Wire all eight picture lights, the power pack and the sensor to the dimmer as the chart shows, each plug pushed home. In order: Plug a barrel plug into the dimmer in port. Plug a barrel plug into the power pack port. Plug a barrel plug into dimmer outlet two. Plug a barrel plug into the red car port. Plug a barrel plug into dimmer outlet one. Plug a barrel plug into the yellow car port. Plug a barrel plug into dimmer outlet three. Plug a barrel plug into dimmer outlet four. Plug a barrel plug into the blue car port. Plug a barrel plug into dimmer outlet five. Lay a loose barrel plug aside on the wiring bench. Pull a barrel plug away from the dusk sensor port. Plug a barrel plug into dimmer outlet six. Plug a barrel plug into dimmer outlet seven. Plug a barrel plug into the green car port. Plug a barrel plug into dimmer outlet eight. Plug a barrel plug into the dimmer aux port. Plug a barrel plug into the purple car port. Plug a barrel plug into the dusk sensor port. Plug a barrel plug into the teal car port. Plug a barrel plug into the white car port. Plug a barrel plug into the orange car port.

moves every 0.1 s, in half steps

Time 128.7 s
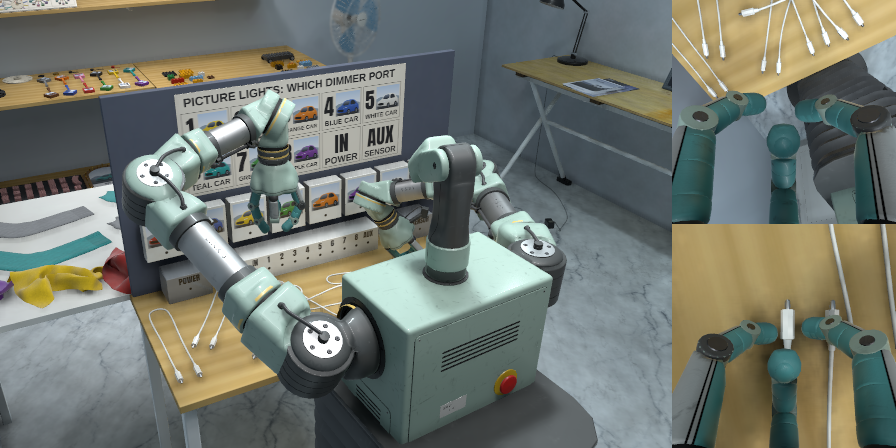C528 R552725630551585512479526406026t500485647i523513647m518490595e580652590 L470657546500600500585500552028t500519641i523487647m518510596e429610491

R503502495
hold
hold
R503500497
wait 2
Ri490494500
hold
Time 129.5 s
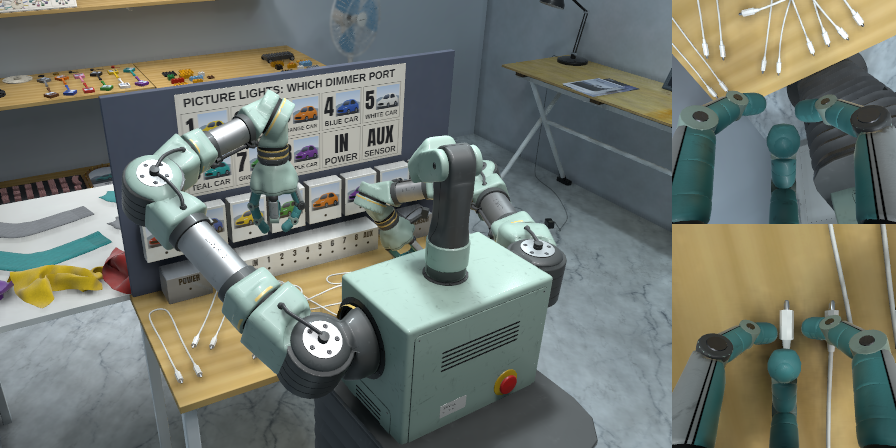C528 R552726630551585512479527406025t500484647i522513647m518490595e580652590 L470657546500600500585500552028t500519641i523487647m518510596e429610491

Ri489494500
Ri487493497
Ri487493496
Ri486493495
Ri484494494
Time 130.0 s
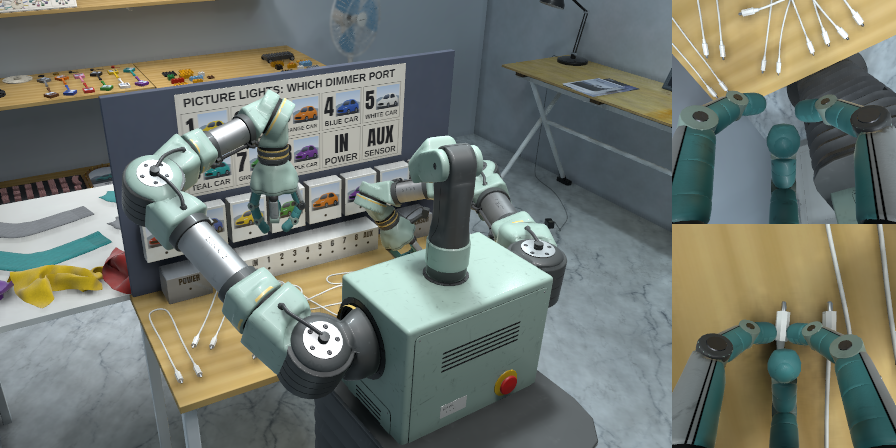C528 R552726629552585512479526406016t500484647i511505647m518490595e580652590 L470657546500600500585500552028t500519641i523487647m518510596e429610491

Ri483495492
Rt500502499i485496493
Rt500503499i487497494
Rt500504498i489497494
Ri489496495
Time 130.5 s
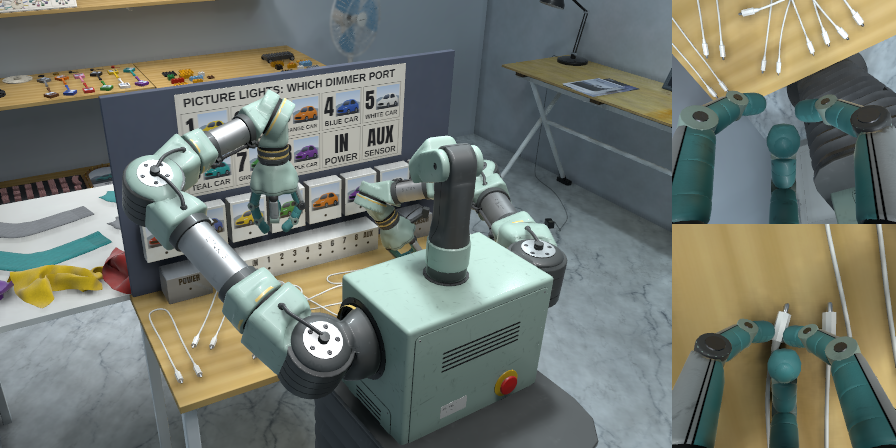C528 R552725629552585512479526406015t500482648i508503647m518490595e580652590 L470657546500600500585500552028t500519641i523487647m518510596e429610491

hold
Ri490496495
hold
Rt500502500i496500497
Rt500500501i508506500
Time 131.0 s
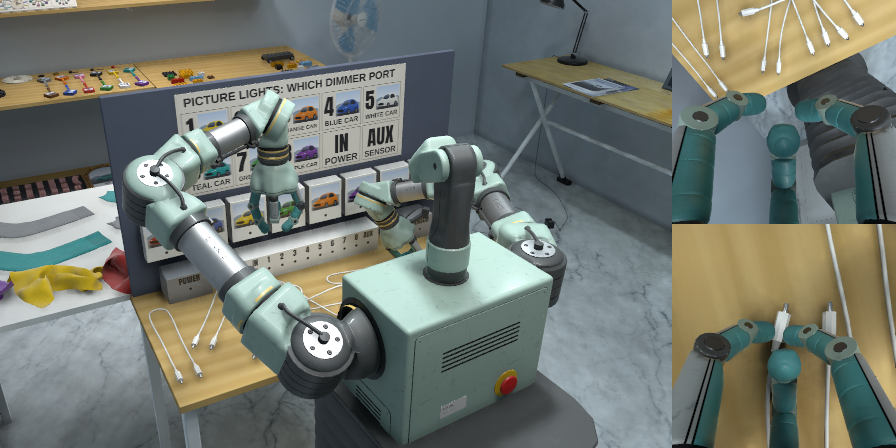C528 R552725629552585512479526406016t500482647i508503647m518490595e580652590 L470657546500600500585500552028t500519641i523487647m518510596e429610491

Rt500500499
Rt500500499i508506499
Ri509506499
Ri512506500
Ri506503501
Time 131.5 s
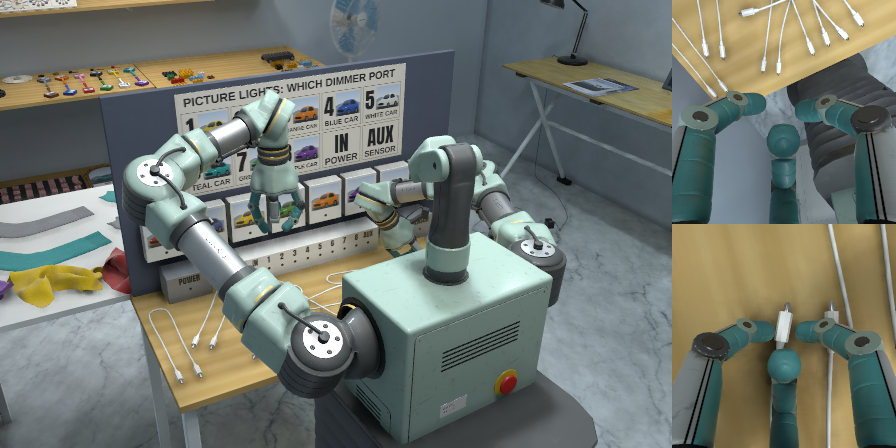C528 R552726630552585512479527406025t500481647i519511645m518490595e580652590 L470657546500600500585500552028t500519641i523487647m518510596e429610491

Ri502500502
Ri498498501
hold
hold
R500500498500508500500
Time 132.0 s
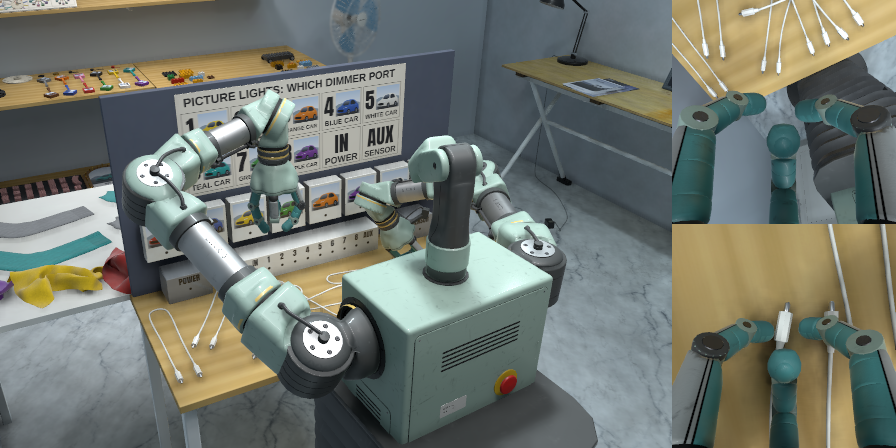C528 R552726630551585512479527406026t500481647i521511647m518490595e580652590 L470657546500600500585500552028t500519641i523487647m518510596e429610491

R500500500500518500500
R500500502500524500500
R501502502500524500500
R502502500500516500500
R502500499t500500501
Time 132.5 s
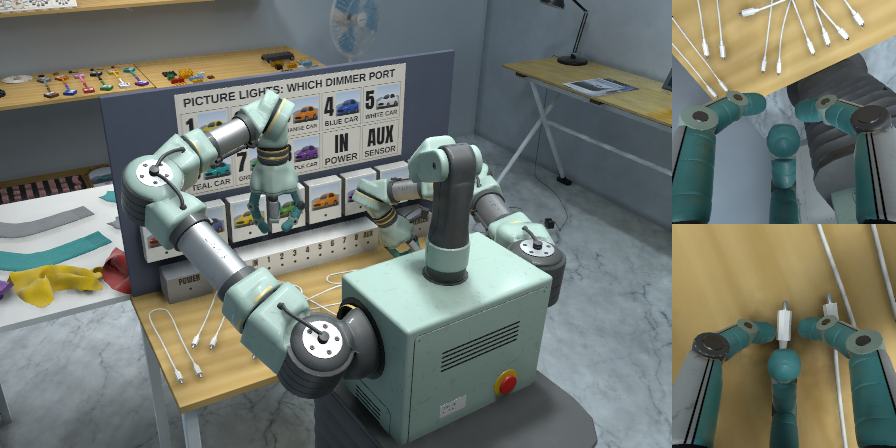C528 R552726630553585505466527410025t500482646i521511647m518490595e577653590 L470657546500600500585500552028t500519641i523487647m518510596e429610491

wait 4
R504500499
hold
hold
R503498497
hold
hold
hold
Rt500477504i491496501
Rt500486500
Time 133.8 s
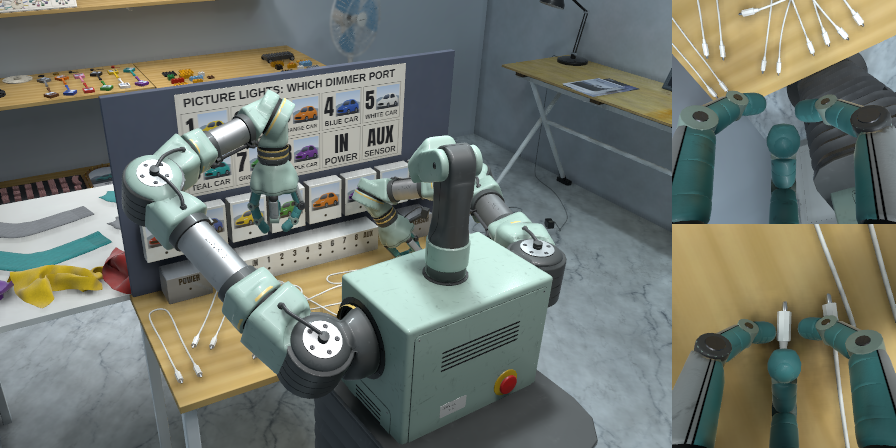C528 R552726630553585504465527410026t500480648i520510647m518490595e577653590 L470657546500600500585500552028t500519641i523487647m518510596e429610491

Rt500489499i490495500
Ri498500498
Rt500500499i486494497
Ri487496497
Ri488497499
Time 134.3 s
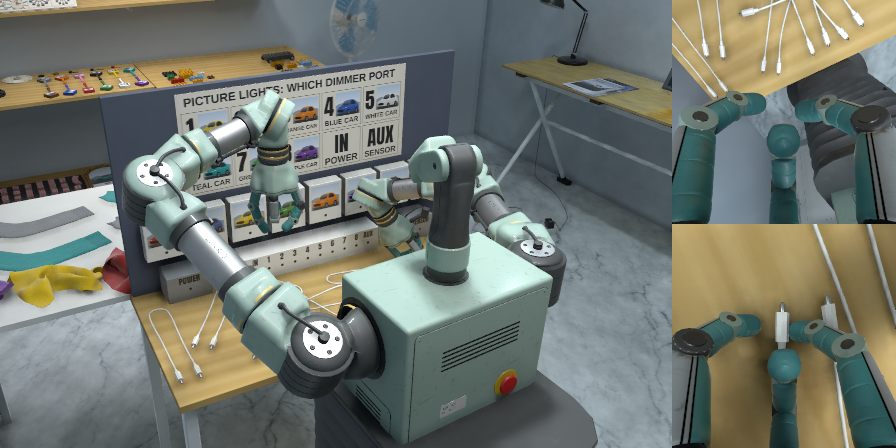C528 R552726630553585504465526410027t500469647i512505648m518490595e576653590 L470657546500600500585500552028t500519641i523487647m518510596e429610491

hold
hold
hold
hold
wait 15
Lt500485500
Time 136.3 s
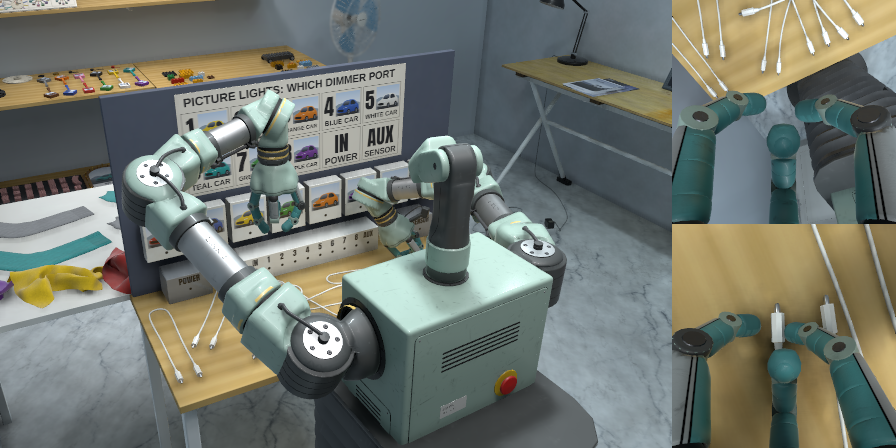C528 R552725630553585504465526410026t500469647i510503649m518490595e576653590 L470657546500600500585500552028t500519641i523487647m518510596e429610491

Lt500484500
Lt500485500
hold
hold
hold
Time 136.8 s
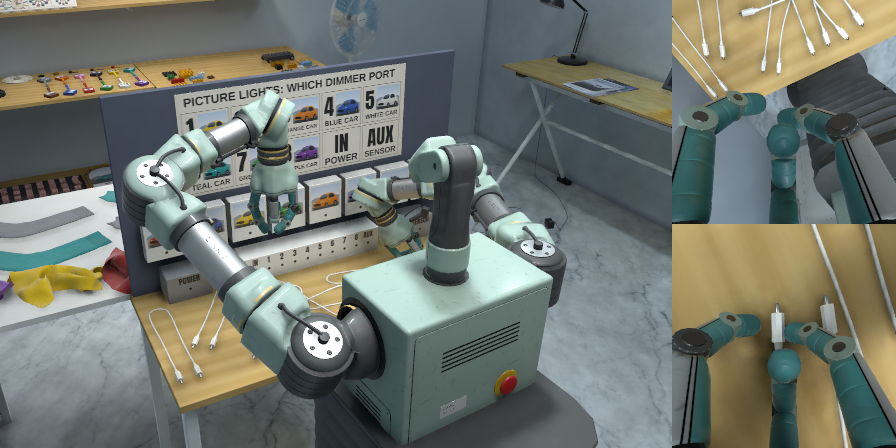C528 R552725630553585504465526410026t500469647i510503649m518490595e576653590 L470657546500600500585500552017t500502641i523487647m518510596e429610491

hold
hold
hold
hold
hold
L502498500
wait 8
Lt500504500m499500510
Lt500514502m495498514
Lt500514502m492496517
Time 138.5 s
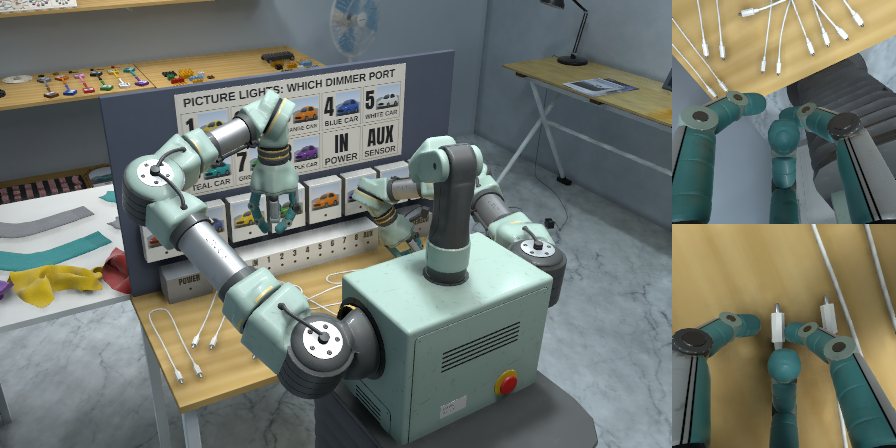C528 R552725630553585504465526410026t500469647i510503649m518490595e576653590 L471657546500600500585500552018t500504641i523487647m518510600e429610491

Lt500514501m491495517
Lt500507499m489494516
Lt500503498m488493515
Lm487492514
Lm486491513
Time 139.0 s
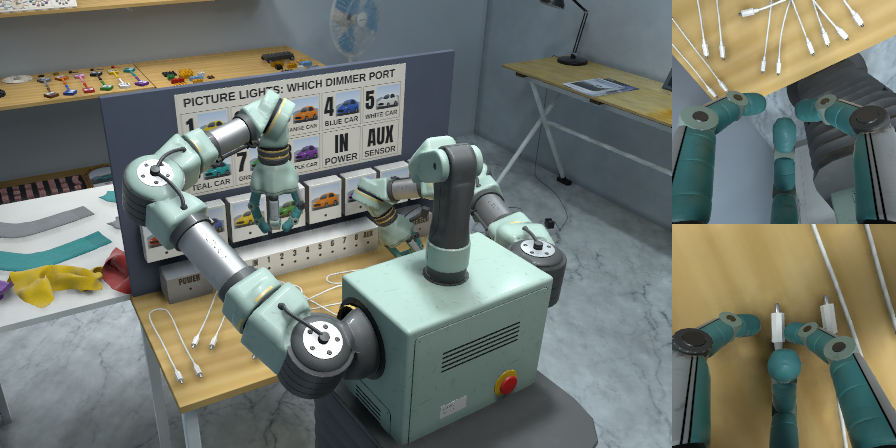C528 R552725630553585504465526410026t500469647i510503649m518490595e576653590 L471657546500600500585500552016t500519641i523487647m502501626e429610491

Lm485491512
Lm486492510
Lm489494508
Lm491495507
Lt500503503m493496506
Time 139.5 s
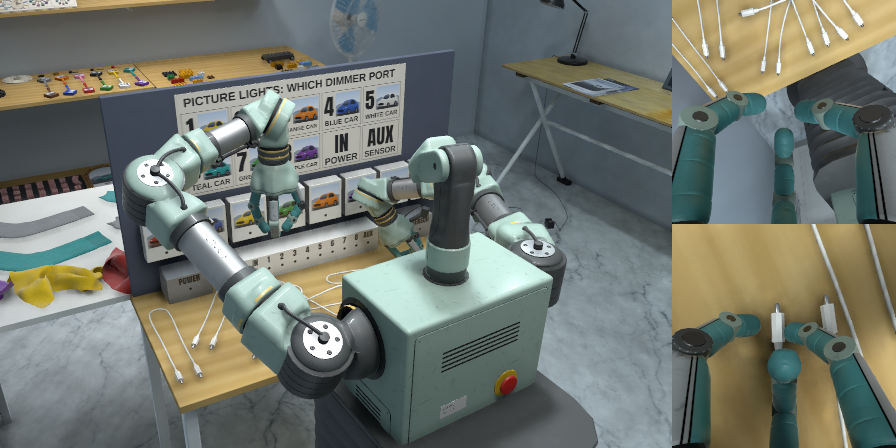C528 R552725630553585504465526410026t500469647i510503649m518490595e576653590 L471657546500600500585500552027t500519641i523487647m484491641e429610491

Lt500508506m494496505
Lt500507505
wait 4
Lm499500500
hold
hold
hold
Lt500491500
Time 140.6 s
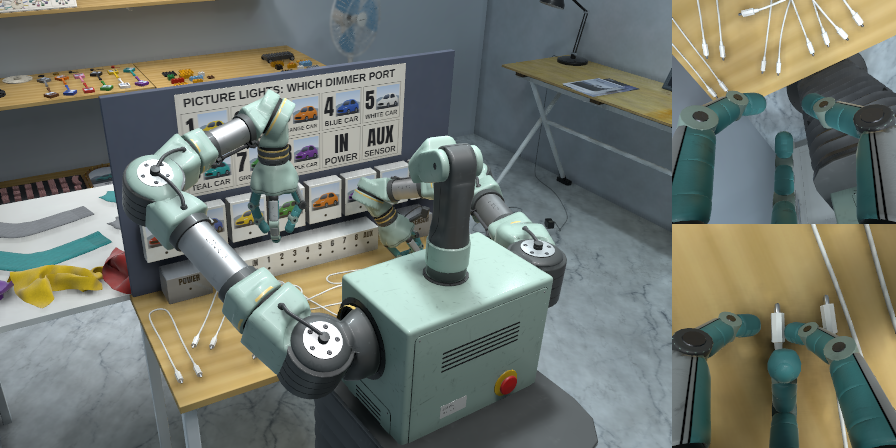C528 R552725630553585504465526410026t500469647i510503649m518490595e576653590 L471657546500600500585500552037t500526647i523487647m477487646e429610491

Lt500480496
Lt500472487
Lt500469477
Lt500473476
Lt500479479
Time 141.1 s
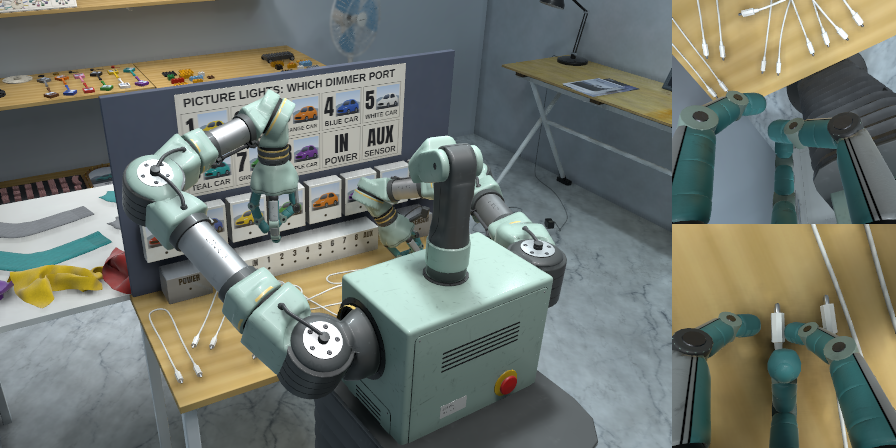C528 R552725630553585504465526410026t500469647i510503649m518490595e576653590 L471657546500600500585500552026t500490626i523487647m477487646e429610491

Lt500484483
Lt500489483
Lt500494487
Lt500497491
hold
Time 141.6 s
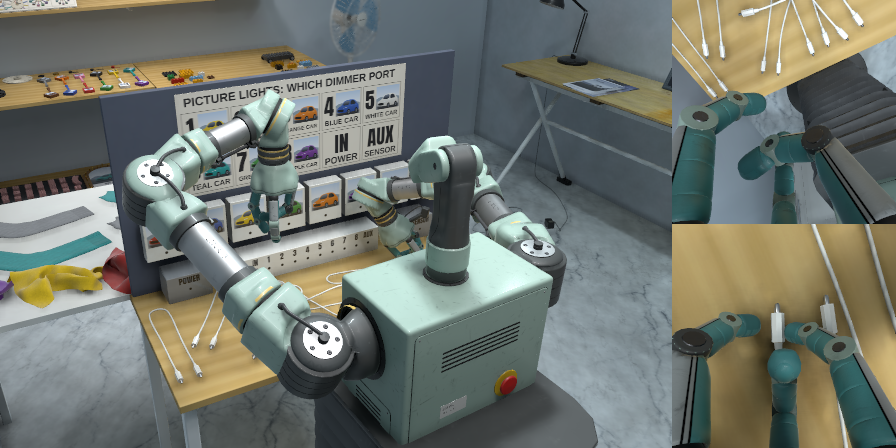C528 R552725630553585504465526410026t500469647i510503649m518490595e576653590 L471657546500600500585500552038t500472603i523487647m477487646e429610491

Lt500500498
hold
hold
Lt500500501
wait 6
R502484500
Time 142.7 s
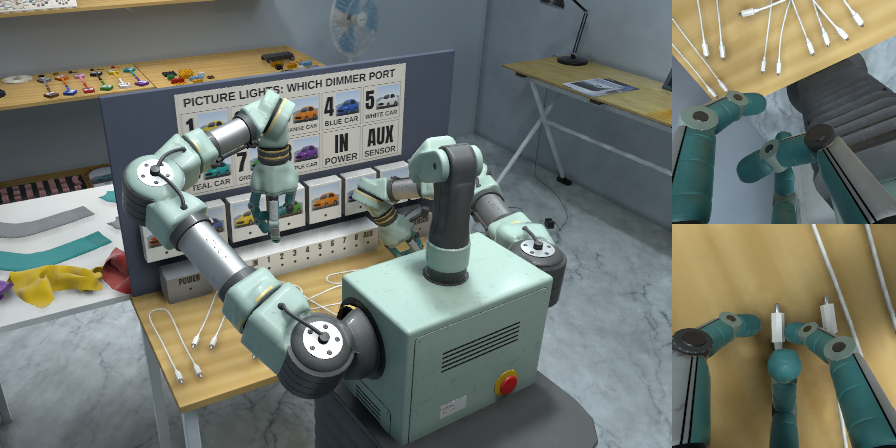C528 R552725630553585504465526410026t500469647i510503649m518490595e576653590 L471657546500600500585500552038t500472602i523487647m477487646e429610491

R502466500
R502448500
R501444496i498500499
R501458494
hold
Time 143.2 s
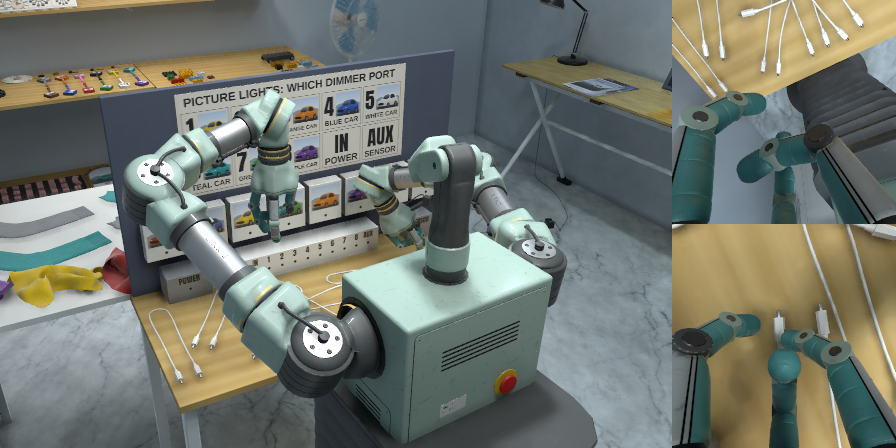C528 R552717631553585505465527410022t500469647i503504646m518490595e578647590 L471657546500600500585500552038t500472602i523487647m477487646e429610491

hold
hold
hold
Rt500486499i503501499m499500510
Rt500499497i510504500m495503514
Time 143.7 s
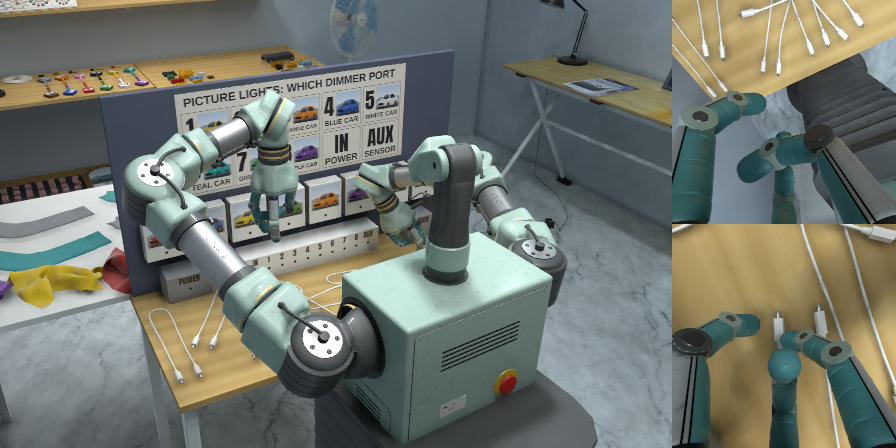C528 R552716630553585504465527410023t500466647i502504646m518490597e578646590 L471657546500600500585500552038t500472602i523487647m477487646e429610491

Ri510503500m492504517
Rt500508497i510504499m491505516
Rt500507497i511505501m489506516
Rt500505497i512507501m488507515
Rm487508514
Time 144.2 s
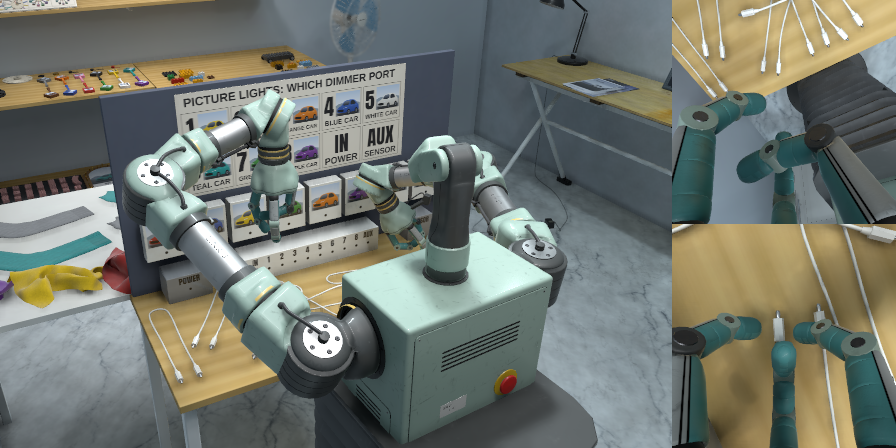C528 R552716630553585504465527410021t500471642i517510646m505497621e578646590 L471657546500600500585500552038t500472602i523487647m477487646e429610491

Rt500502499m486508513
Rm485509512
Rm487507510
Rm490506508
Rm492504506
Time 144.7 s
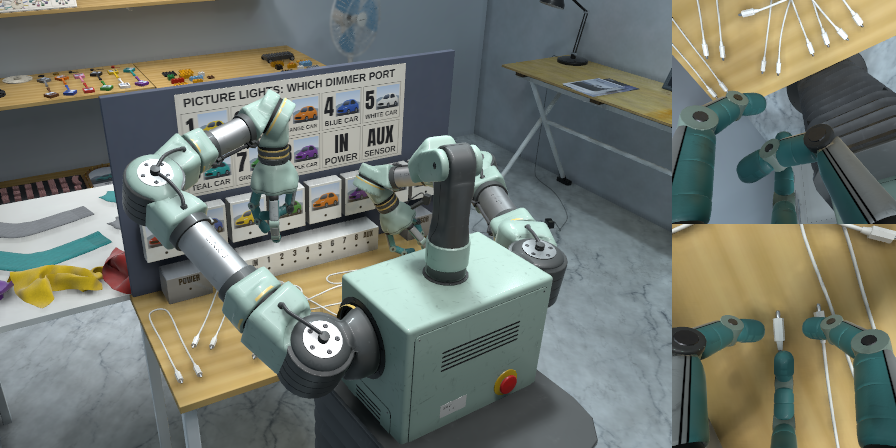C528 R552716630553585504465527410031t500473641i523514646m486508639e578646590 L471657546500600500585500552038t500472602i523487647m477487646e429610491

Rt500497502m494504505
Rt500491505m494503505
R500496498500496502500m495503505
R500496498497490503500
R500496498496484507500
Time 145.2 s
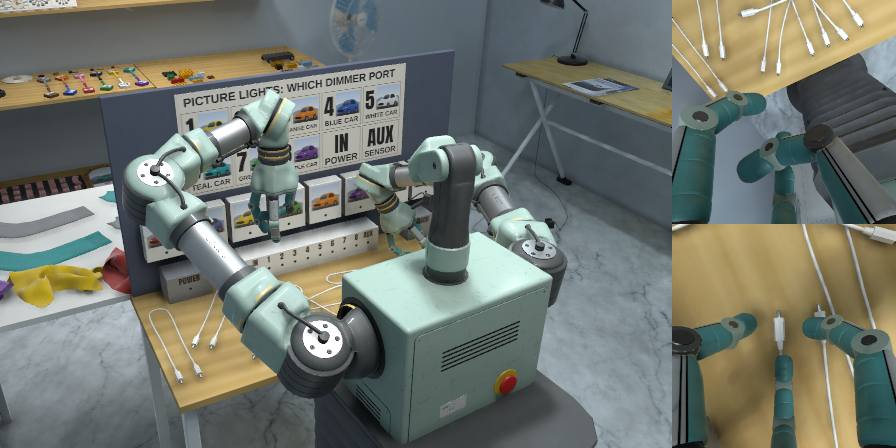C528 R552716631552585505467526409043t500465646i523514646m478513646e579646590 L471657546500600500585500552038t500472602i523487647m477487646e429610491

R501496496494478509500
R503496497493472513500
R502494499491466512500
R502496499489462514500
R500496498487460513500
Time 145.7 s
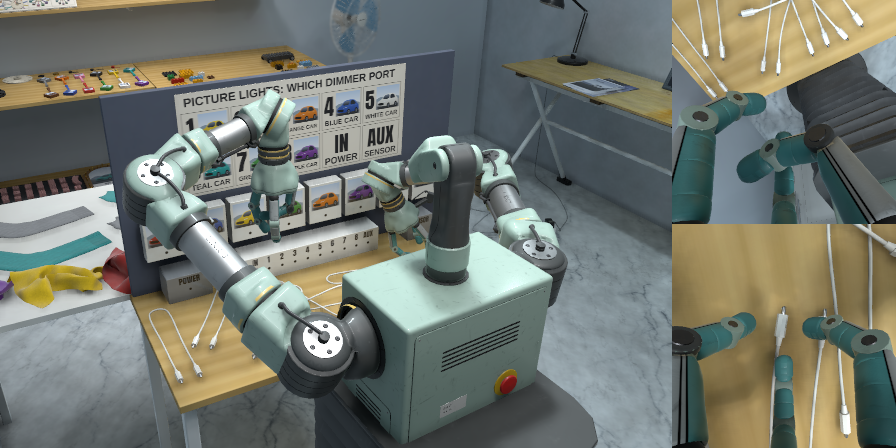C528 R552716631543590510486518403043t500464646i523514646m477513647e586645590 L471657546500600500585500552038t500472602i523487647m477487646e429610491

R502496499485462511500
R502496499485462511500e525508500
R500496498484462509500
R500496498484460509500
R500496498482462506500
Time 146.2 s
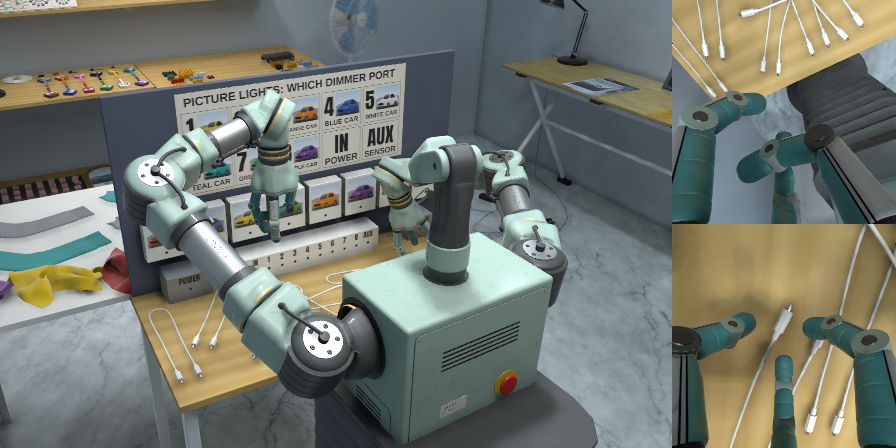C528 R552716631532594510516505401043t500464646i523514646m477513647e593645590 L471657546500600500585500552038t500472602i523487647m477487646e429610491

R500496498484462507500
R500496498483462504500
R500496498483462502500
R500496498483462502500
R499498498484462500500
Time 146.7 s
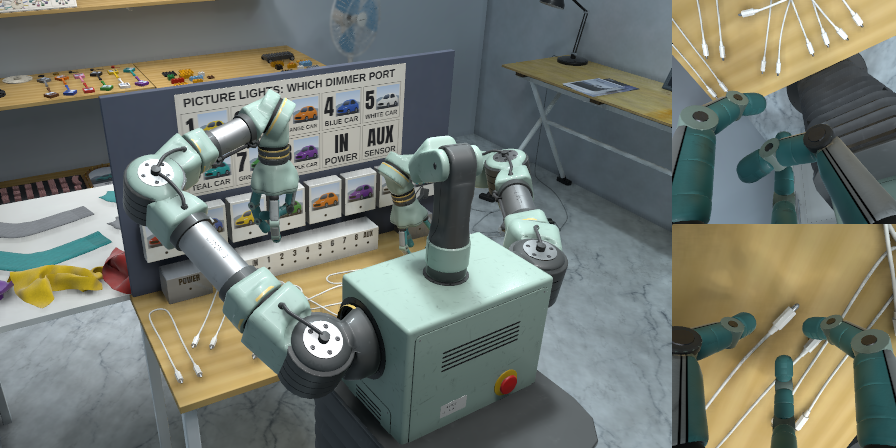C528 R552716631527596506542494409043t500464646i523514646m477513647e594644589 L471657546500600500585500552038t500472602i523487647m477487646e429610491

R499498498482460500500
R499498498482460498500
R499496498482460496500
R499496498482462496500
R499496498485462494500
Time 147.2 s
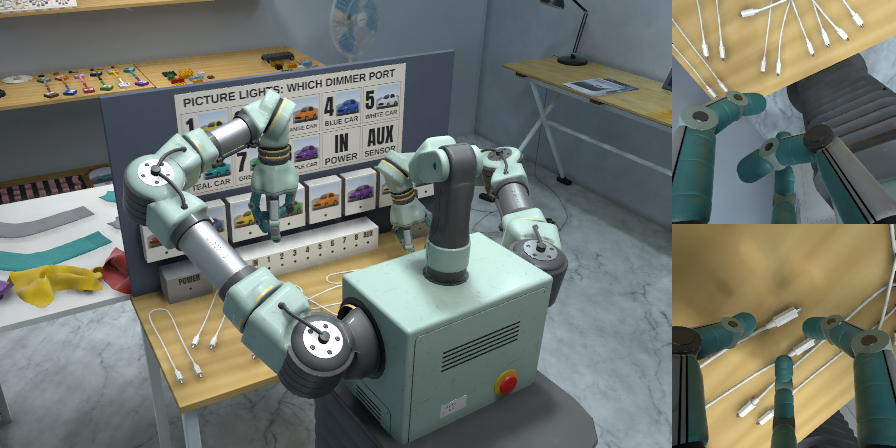C528 R552716631528596500569480431043t500464646i523514646m477513647e591643590 L471657546500600500585500552038t500472602i523487647m477487646e429610491

R499498498485462494500
R499498496485462492500
R499498496486462491500
R499498496486460489500
R499496496486460489500
